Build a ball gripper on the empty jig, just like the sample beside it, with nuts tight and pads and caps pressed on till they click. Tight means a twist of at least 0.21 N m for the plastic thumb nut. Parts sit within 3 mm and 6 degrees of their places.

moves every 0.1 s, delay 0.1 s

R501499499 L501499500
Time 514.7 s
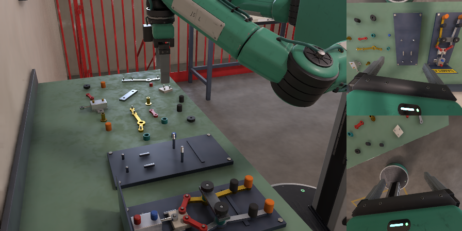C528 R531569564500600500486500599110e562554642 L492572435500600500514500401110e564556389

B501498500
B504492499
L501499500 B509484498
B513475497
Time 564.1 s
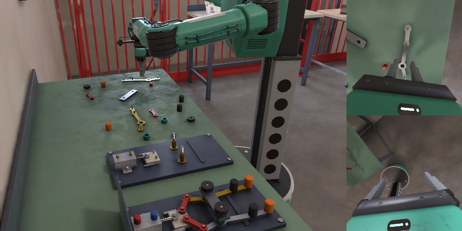C528 R477569674501600500503500600110e522549747 L463629586500600500500500600034e491567497

L501514498
L501510499
L501506499500500501466
hold
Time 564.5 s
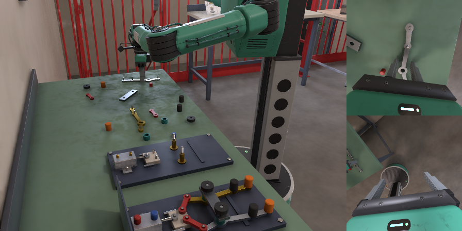C528 R477569674501600500503500600110e522549747 L463635585500600500500500600034e492570497

L501500499
hold
L501497499500499500500
L501487499500498500500
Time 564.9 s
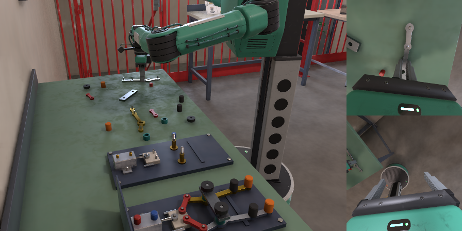C528 R477569674501600500503500600110e522549747 L463636585500600500500500600011e492570497

L501474496500495500500
L504462486500485500500
L508457473500474500500e510480473
L513463457500468500500e518481462
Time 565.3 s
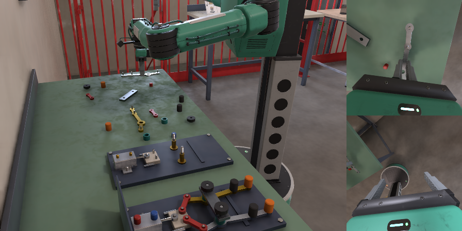C528 R477569674501600500503500600110e522549747 L463626583500600500488500599011e492566495

L518474445500465500500e528488451
L520484439500464500500e535494448
L520491437500464500500e541494447
L520496438500464499500
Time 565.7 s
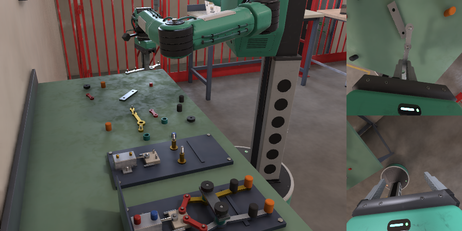C528 R477569674501600500503500600110e522549747 L471614558499600500436499577011e509559469

L521498438500464499500
L520500439500464499500
L518501438500464500500
L519500437499464500500
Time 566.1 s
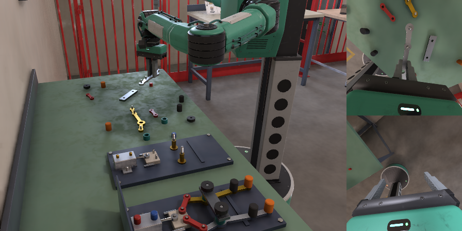C528 R477569674501600500503500600110e522549747 L479613535499600500408499539011e526559455

L520499437499464499500e558493471
L518499438500464499500
L517499438500464500500
L518500437499464500500
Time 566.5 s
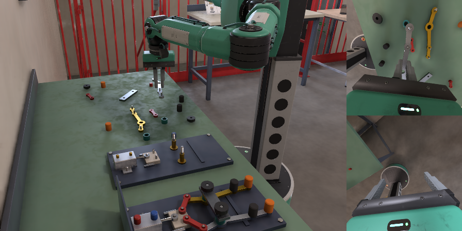C528 R477569674501600500503500600110e522549747 L488613505500600500402500479011e559557440

L518501438499465500500
L518501438500464500500
L518500440500465500500
L518499440499465500500
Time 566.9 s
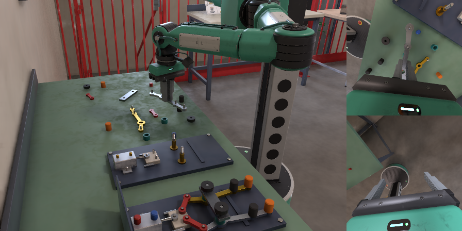C528 R477569674501600500503500600110e522549747 L495614481500600500423500436011e577555437

L518498441499465500500
L518497442500464500500
L518497442500464500500
L517497442499465500500e521499502
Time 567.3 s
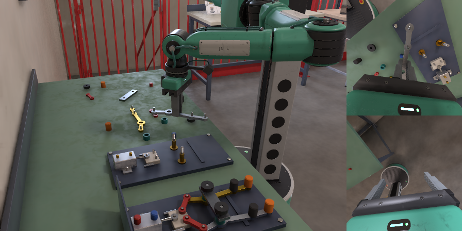C528 R477569674501600500503500600110e522549747 L503614455500600500467500406011e594553438

L517498443499466500500e518502502
L515499452500473500500
L512503462500481500500
L506509479499490500500
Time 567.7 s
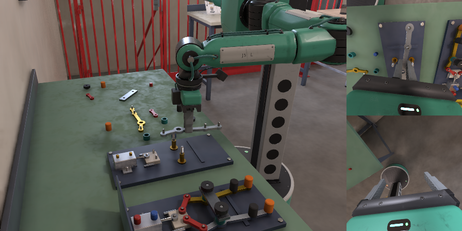C528 R477569674501600500503500600110e522549747 L510613431500600501515501401011e603552439

L503513494
L501509500
hold
hold
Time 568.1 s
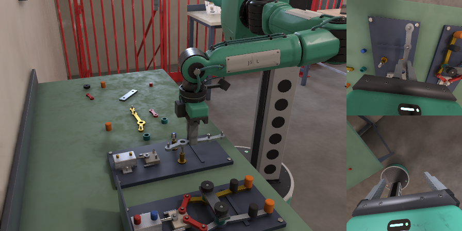C528 R477569674501600500503500600110e522549747 L512618425500600500524500403011e603552439

hold
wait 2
L500498503
hold
hold
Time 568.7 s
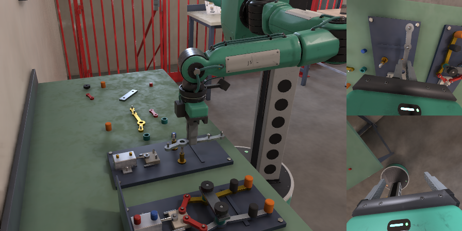C528 R477569674501600500503500600110e522549747 L511618426500600500524500403011e603552439

hold
L501501501500501500500
L501504501500502500500
L501507500500502500500
L501508500
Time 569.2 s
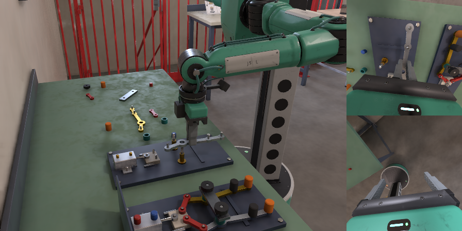C528 R477569674501600500503500600110e522549747 L511620426500600500522500402011e603552439

L501509500
L501509501
L501507501
L501504501
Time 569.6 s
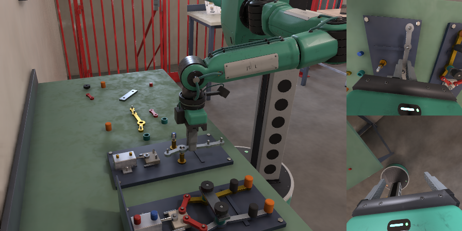C528 R477569674501600500503500600110e522549747 L511624425500600500522500402011e602552439

L501503501
L501502501
L501501501
L500500501
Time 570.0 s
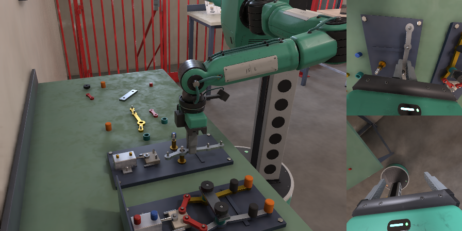C528 R477569674501600500503500600110e522549747 L511626426500600500522500402011e602552439

L500500500
L501500500
L502501500
L502501501
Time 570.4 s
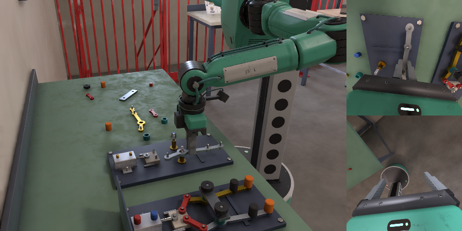C528 R477569674501600500503500600110e522549747 L511626425500600500522500402011e601552439

L501502501
L501502501
hold
hold
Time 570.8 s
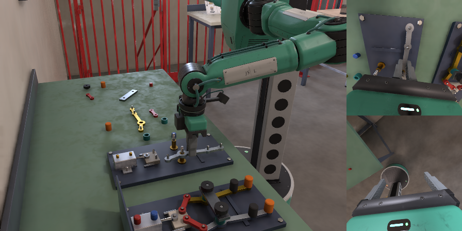C528 R477569674501600500503500600110e522549747 L511628425500600500522500402011e601552439

hold
L500504501
L500509500
L501509500
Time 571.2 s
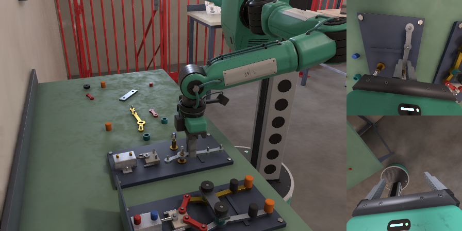C528 R477569674501600500503500600110e522549747 L511630425501600500522500402011e600552439

L501506500
L501503501
L501501501500500500514
L501501501500500500508
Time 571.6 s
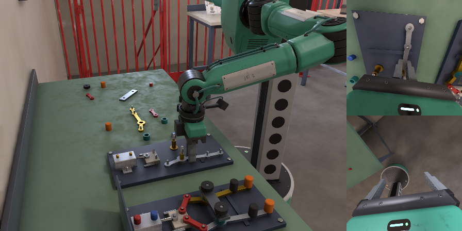C528 R477569674501600500503500600110e522549747 L511632425500600500522500402011e600552439

hold
L501499501
L501496501
L501486501
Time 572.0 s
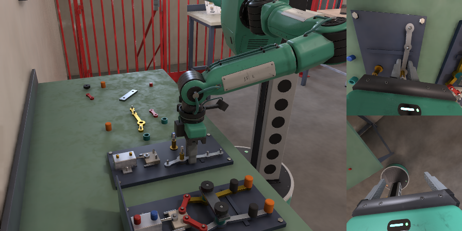C528 R477569674501600500503500600110e522549747 L511632425500600500522500402019e600552439

L499474502500500500515
L495463508500498500500
L490459517500494500500
L481472532500483500500
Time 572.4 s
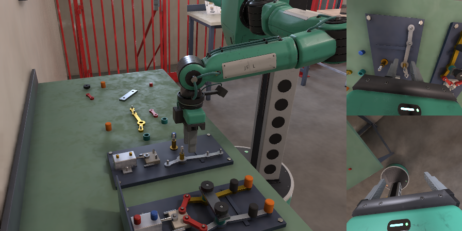C528 R477569674501600500503500600110e522549747 L510621427500600500524500403034e601552439

L472490545500472500500
L467500552500465500500
L467501553500462500500
L468499552500460500500
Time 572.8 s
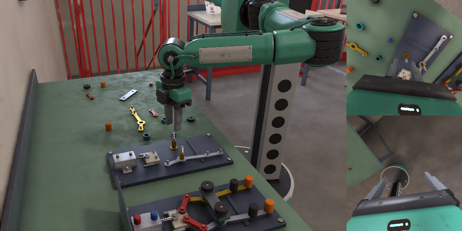C528 R477569674501600500503500600110e522549747 L497617446500600500562500421034e591553438

L468498552500460500500
Re500500500 L467499551500460501500e453504503
L466499550500460501500e450503506
L467500548500460501500e451503508
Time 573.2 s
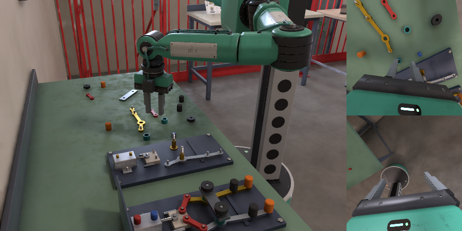C528 R477569674501600500503500600110e522549747 L482616468500600500595500470034e573556438

L468504546500460500500
L473511537500462500500
L480520529501466501500
L490524517501477501500
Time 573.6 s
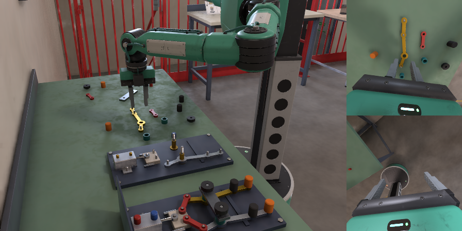C528 R477569674501600500503500600110e522550747 L469620486501600499596499527034e552558442

L497523507500489501500
L501514501500496501500
hold
hold
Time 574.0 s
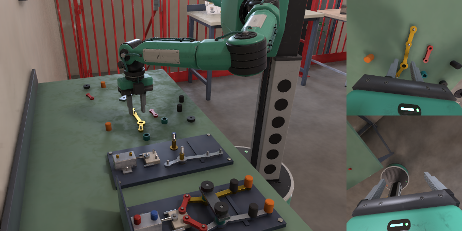C528 R477569674501600500503500600110e522549747 L467628488500600500591500542034e548561443

hold
L502505501
L503511501
L503514501
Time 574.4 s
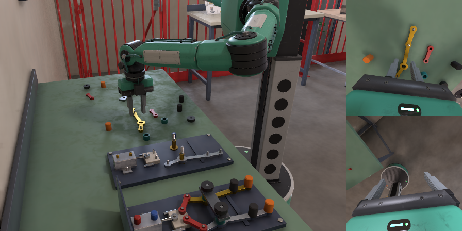C528 R477569674501600500503500600110e522549747 L467630489500600500591500542034e548562443

L502514500
L502511501
L501506501500501500466
L501502501
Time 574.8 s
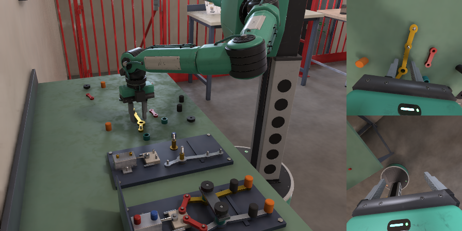C528 R477569674501600500503500600110e522549747 L468635489500600500591500542034e548563444

hold
hold
L501498500
L502488500500502500500e499495500
L503476498500506500500e503491498
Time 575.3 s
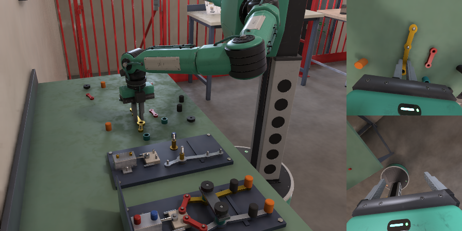C528 R477569674501600500503500600110e522549747 L468636489500600500591500541011e547564444

L508465493500517500500e510487495
L514460486500527500500
L522462474500534500500
L529470464500537500500
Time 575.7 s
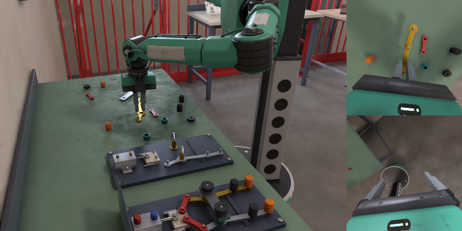C528 R477569674501600500503500600110e522550747 L471623486500600500598500518011e553559442

L535481458500538500500
L537489456500539499500
L536496457500539499500
L534498459500538500500
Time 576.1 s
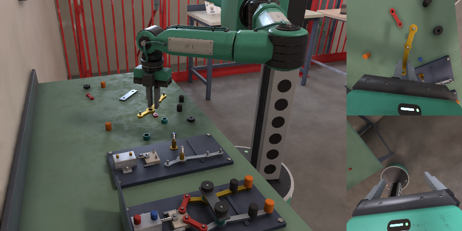C528 R477569674500600500503500600110e522550747 L487614467500600500590500456011e578555437

L534499459499538500500
L533500460499537500500
L528501466500530500500
L522503474500522500500
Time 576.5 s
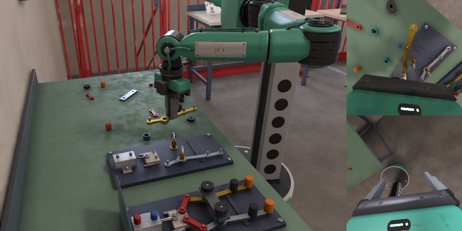C528 R477569674501600500503500600110e522550747 L499614451500600500558500419011e592553438

L512510486499512499500
L504514496
L500509500
hold
